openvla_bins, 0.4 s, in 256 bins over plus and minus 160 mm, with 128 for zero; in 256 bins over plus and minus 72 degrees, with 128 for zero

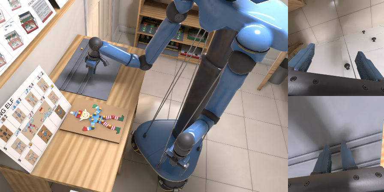R -322 -140 1504, -24 66 71, -28 65 -71, 25. L 142 345 1200, -15 68 72, 77 54 -35, 94. Base. Camera 1120, 13 -66 -74

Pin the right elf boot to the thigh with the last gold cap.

97 67 179 130 133 123 68 128 128 128 128 128 128 255 128 128 128
